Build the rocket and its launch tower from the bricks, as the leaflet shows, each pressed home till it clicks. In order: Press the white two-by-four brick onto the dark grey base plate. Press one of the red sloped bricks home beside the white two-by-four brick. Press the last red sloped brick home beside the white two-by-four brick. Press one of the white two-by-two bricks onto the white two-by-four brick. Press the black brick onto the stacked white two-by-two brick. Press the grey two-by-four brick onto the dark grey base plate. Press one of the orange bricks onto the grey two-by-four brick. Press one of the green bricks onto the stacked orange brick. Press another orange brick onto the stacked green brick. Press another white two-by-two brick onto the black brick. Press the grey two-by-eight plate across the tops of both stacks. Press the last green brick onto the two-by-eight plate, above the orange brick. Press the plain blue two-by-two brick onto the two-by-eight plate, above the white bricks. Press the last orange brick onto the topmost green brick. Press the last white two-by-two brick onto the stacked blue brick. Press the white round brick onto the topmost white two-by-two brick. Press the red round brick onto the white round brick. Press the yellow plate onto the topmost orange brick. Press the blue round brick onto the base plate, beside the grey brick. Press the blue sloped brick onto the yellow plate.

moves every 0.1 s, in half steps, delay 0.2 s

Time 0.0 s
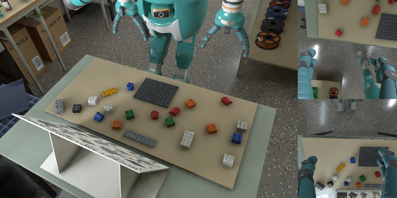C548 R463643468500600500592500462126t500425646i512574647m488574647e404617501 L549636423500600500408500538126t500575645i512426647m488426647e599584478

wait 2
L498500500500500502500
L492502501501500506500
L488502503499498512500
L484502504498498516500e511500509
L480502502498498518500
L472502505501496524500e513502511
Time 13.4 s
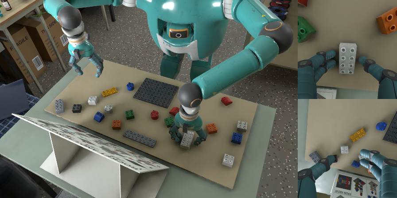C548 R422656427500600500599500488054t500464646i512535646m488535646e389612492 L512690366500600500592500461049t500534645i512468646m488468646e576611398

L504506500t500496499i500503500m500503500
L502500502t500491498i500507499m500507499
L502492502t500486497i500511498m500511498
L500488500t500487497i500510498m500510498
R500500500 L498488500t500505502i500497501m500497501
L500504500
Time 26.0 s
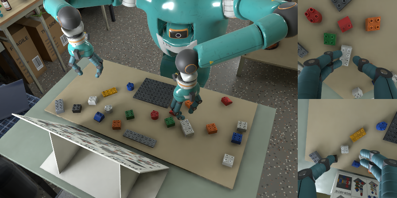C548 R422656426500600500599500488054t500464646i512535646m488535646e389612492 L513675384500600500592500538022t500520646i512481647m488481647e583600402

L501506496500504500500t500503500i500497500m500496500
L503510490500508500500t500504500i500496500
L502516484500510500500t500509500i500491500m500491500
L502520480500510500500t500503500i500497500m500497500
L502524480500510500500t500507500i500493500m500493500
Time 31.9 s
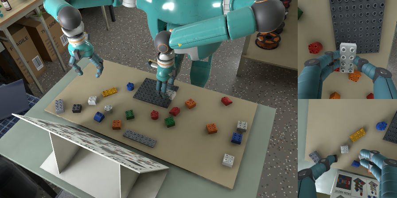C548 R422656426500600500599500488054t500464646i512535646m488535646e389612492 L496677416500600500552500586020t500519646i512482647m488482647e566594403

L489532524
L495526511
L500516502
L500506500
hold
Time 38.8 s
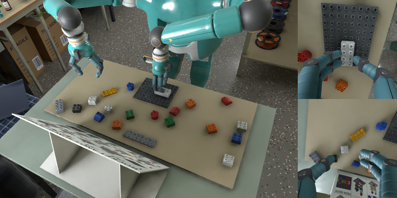C548 R422656426500600500599500488054t500464646i512535646m488535646e389612492 L493680425500600500544500590022t500520645i512481647m488482647e559594404

Lt500495500i500505500m500505500
Lt500495500i500506500m500505500
Lt500495500i500506500m500505500
Lt500495500i500506500m500505500
Lt500495500i500506500m500505500
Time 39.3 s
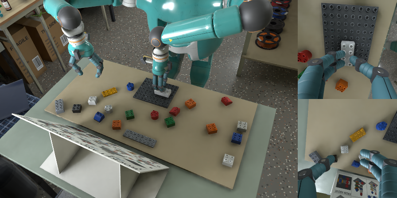C548 R422656426500600500599500488054t500464646i512535646m488535646e389612492 L493680425500600500544500590007t500513645i512488647m488489647e559594404

Lt500495500m500505500
Lt500496498i500504498m500504498
Lt500492496i500508497m500507497
Lt500488494i500510495m500510495
Li500510496
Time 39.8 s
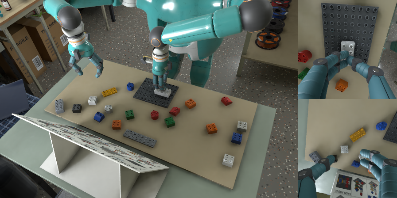C548 R422656426500600500599500488054t500464646i512535646m488535646e389612492 L493680425500600500544500590000t500505644i512496646m488496646e559594404

L500502500
L500514500
L500524500
L500524500
L500518500t500496498i500504498m500504499
L502518502t500501501i500499500m500500501
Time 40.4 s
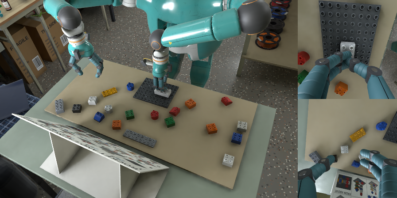C548 R422656426500600500599500488054t500464646i512535646m488535646e389612492 L493683425500600500544500590000t500498641i512502644m488501644e558595403

L502518502t500503502m500498502
L500518500i500496502
L500520500t500503502i500496502m500497502
L502522502t500505503i500495503m500495503
L504524501t500505503i500494503m500494503
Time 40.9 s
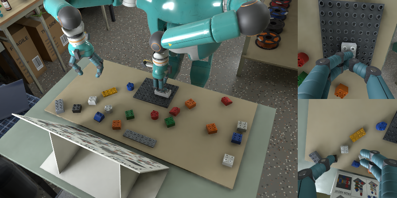C548 R422656426500600500599500488054t500464646i512535646m488535646e389612492 L492684425500600500544500590000t500497641i512504643m488503643e558597403

Lt500503502i500496502m500496502
L504526501t500501502i500498502m500498502
Lt500498500i500500501m500500501
hold
Lt500500501i500499501
Lt500497499i500504500m500503500
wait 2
L502506504
L502486504
L502466504500508500500
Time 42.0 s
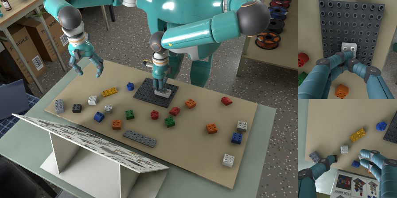C548 R422656427500600500599500488054t500464646i512535646m488535646e389612492 L492685425499600499544501590000t500497641i512504642m488504643e558597403

L502454502500518500500m500502499
L506458499500526500500t500500499i500499500m500498500
L512470497500532500500t500505502i500494502m500494502
L521482493500534500500t500517504i500484503m500484503e526490501
L531492492500534500500t500511504i500488503m500489503
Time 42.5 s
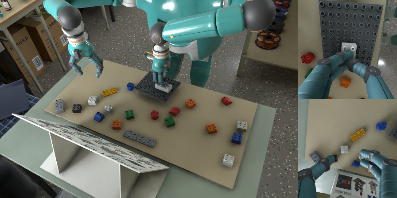C548 R422656426500600500599500488054t500464646i512535646m488535646e389612492 L494676425500600500557500582000t500497641i512504643m488504643e561594404

L535498492500534500500t500520504i500480503m500481503
L537502491500534500500t500518506i500485503m500486503
L537502489500534500500t500530507i500475502m500476503
L537500491500534498500t500517505i500485501m500486502
L537498491500534498500t500510500i500482499m500483500
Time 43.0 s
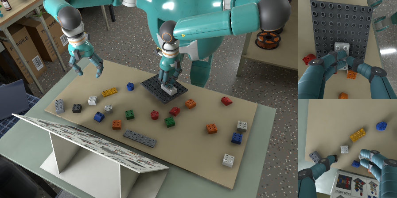C548 R422656426500600500599500488054t500464646i512535646m488535646e389612492 L502674423499600500580501560007t500511644i512487647m488487646e570593403

L537498489500534500500t500502500i500487499m500488500
L537500489502534500500t500503499i500488498m500489499
L537500491500534500500t500505500i500491498m500491499e541500507
L537500493500534500500m500495499
L537500491500534500500t500506500i500495499m500496500
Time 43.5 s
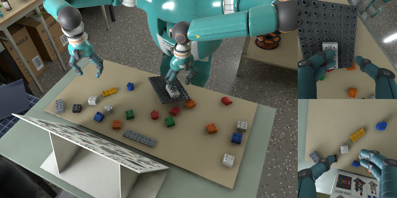C548 R422656426500600500599500488054t500464646i512535646m488535646e389612492 L513674420500600500595500530042t500525646i512466646m488466646e582595403

L537500489500534500500i500499500m500499500
L537500489500534500500t500505500i500498500m500498501
L537498491500534500500i500499500m500499501
L537498491500534500500t500505500i500498500m500498501
L537498491500534498500
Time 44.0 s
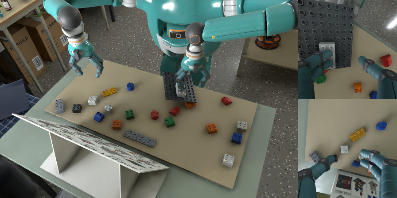C548 R422656426500600500599500488054t500464646i512535646m488535646e389612492 L523674418500600500600500498055t500533646i512461646m488461646e594597406

L537498491500534498500t500505499i500498500m500498500e538500515
L537498493500534500500i500499500
L537498493500534500500t500502500
L537498491500534500500i500501500m500500501
L537498491500534500500m500501501
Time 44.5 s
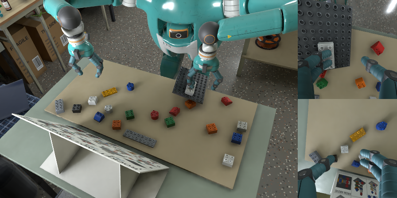C548 R422656426500600500599500488054t500464646i512535646m488535646e389612492 L534673416500600500594500466063t500539645i512459646m488459646e605598410

L537500491500534500500i500502500
L537500489500534500500i500503500m500502501
L537500489500534498500
L535500492500534498500
L535500492502534500500i500502500m500501500
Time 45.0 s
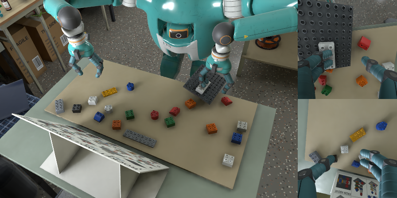C548 R422656426500600500599500488054t500464646i512535646m488535646e389612492 L544673413500600500578500437061t500539646i512461647m488461647e617600416

L535498492502534500500
L533498490500532500500
L531498492500528500500
L524500495500522500500m500499500
L516500496500516500500
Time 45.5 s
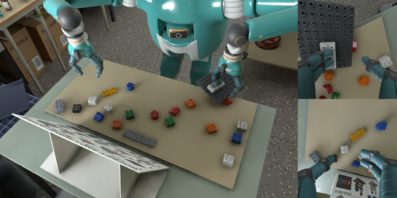C548 R422656426500600500599500488054t500464646i512535646m488535646e389612492 L553673411500600500556500417059t500539646i512462647m488463647e625601423

L508500497
L502500500
hold
hold
L493494493500498500500
L484490486500494498500
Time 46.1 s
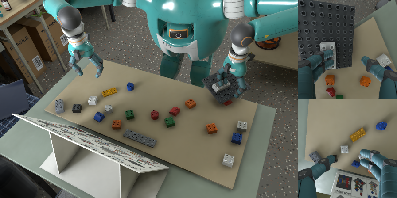C548 R422656426500600500599500488054t500464646i512535646m488535646e389612492 L557673410500600500546500411059t500539646i512462647m488463647e629602426

L478488485500486498500
L478488485501476496500m500498501e473488477
L476490487501470496500
L473492491500468496500m500498500
L469496498500468496500
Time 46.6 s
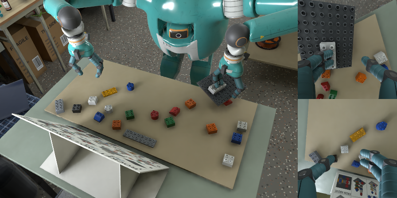C548 R422656426500600500599500488054t500464646i512535646m488535646e389612492 L552670406502600501558499418060t500539646i512462647m488462647e624601422

L468498502501468496500i500501499
L466500502501468496500
L466502502501470496500
L466500504501470496500e459488479
L466498504500468496500
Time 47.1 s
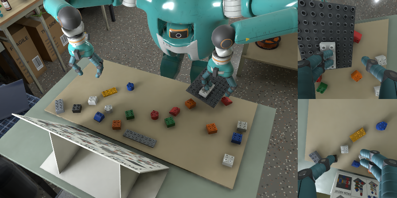C548 R422656426500600500599500488054t500464646i512535646m488535646e389612492 L543670406506600502580497440060t500539646i512462647m488462646e614599415

L466500504500468496500
L468502506501468496500
L468500506501468496500
L466500504501468496500i500502500
L466500504501470496500
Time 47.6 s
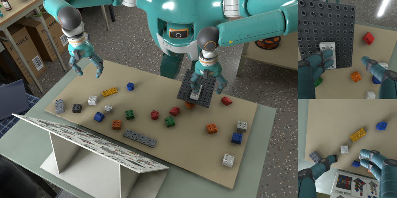C548 R422656426500600500599500488054t500464646i512535646m488535646e389612492 L534670407509599505594493466060t500539646i512461646m488462646e603597409

L468500506500470496500
L468502506500468496500
L467502506502468498500e463492493
L469502510502470498500m500499501
L472500516500470496500
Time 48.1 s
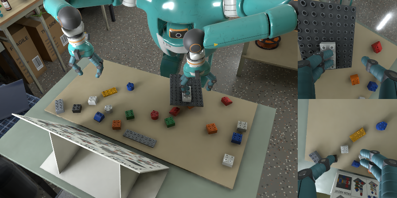C548 R422656426500600500599500488054t500464646i512535646m488535646e389612492 L526670409512599508599489493060t500539646i512462647m488462646e592596405

L474502517500468496500
L474502519501468496500
L476500521501468496500i500501500
L476500521501468496500i500499500m500500499
L476500521501468496500m500501499
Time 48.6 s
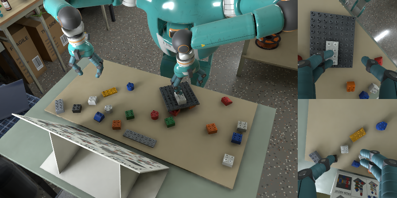C548 R422656426500600500599500488054t500464646i512535646m488535646e389612492 L517671414513598513595484526060t500539646i512463646m488461647e583595404

L476502521500470496500e474490501
L476502521500470496500
L475502523501468496500
L475502523501468496500
L475502523501468496500
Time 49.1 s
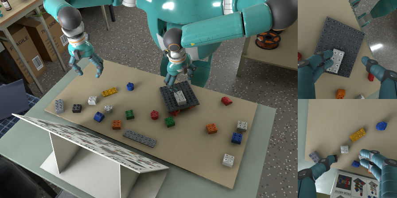C548 R422656426500600500599500488054t500464646i512535646m488535646e389612492 L511671420512598517583480553060t500539646i512462646m488462646e576593403

L476500521500468496500
L476500521500468496500e476490505
L477502523501470496500
L475502523501470496500
L473504526502472498500
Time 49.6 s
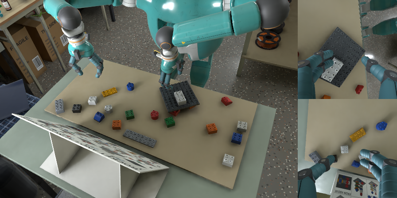C548 R422656426500600500599500488054t500464646i512535646m488535646e389612492 L505671425511597521564477573060t500539646i512462646m488462646e569592404

L473508526500476498500
L476520521500486498500
L484532516e474508499
L493534509
L499526504
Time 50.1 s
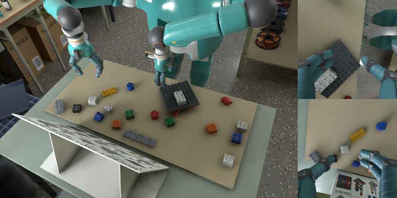C548 R422656426500600500599500488054t500464646i512535646m488535646e389612492 L497675432509597524545475586060t500539646i512462646m488462646e561592405

L500516500
hold
L500500500
hold
L500498500t500499500i500501500m500501500
L501486496
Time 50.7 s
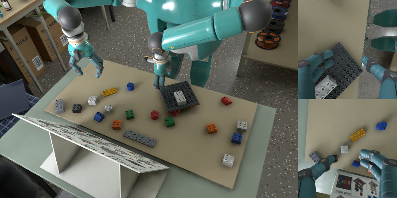C548 R422656426500600500599500488054t500464646i512535646m488535646e389612492 L497679433509597524545475586060t500539646i512462646m488462646e559594404

L505474493
L505468493498508500500t500496500i500503500m500503500
L503468496494520501500t500499500i500501500m500501500
L505472493492528501500t500496500i500503500m500503500
L507478489490530501500t500499500i500501500m500501500e499480508
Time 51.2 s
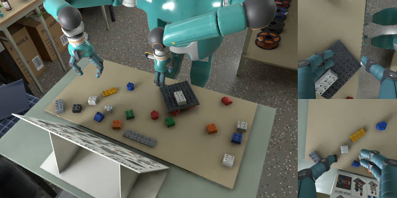C548 R422656426500600500599500488054t500464646i512535646m488535646e389612492 L497675432509597523547476585057t500538646i512463646m488463646e561592404

L510488485490532501500t500500499
L512498482490532501500t500501500m500501500
L516504480490532501500
L515502476490532501500t500499500
L515502476490532501500t500496500i500503500m500503500
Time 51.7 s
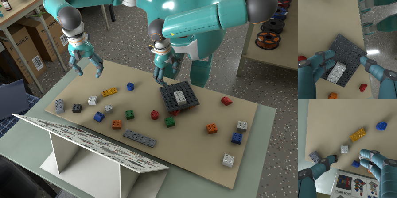C548 R422657426500600500599500488054t500464646i512535646m488535646e389612492 L500670428513599510572484568054t500536645i512465647m488465647e561588406

L515504478490532501500t500498500i500502500m500502500
L513504478490532501500t500497500i500503500m500503500
L513504478490532501500t500499500i500501500m500501500e514494502
L515502478490532501500t500499500
L515502478490532501500
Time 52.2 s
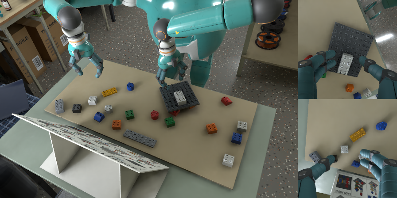C548 R422656426500600500599500488054t500464646i512535646m488535646e389612492 L504671421512599497590491543049t500533645i512467647m488468647e565589405

L516508480492526501500i500501500
L514518482494520501500
L510522487t500496499i500503499m500503499
L505522493498502500500t500499500i500501500m500501500
Li500501500
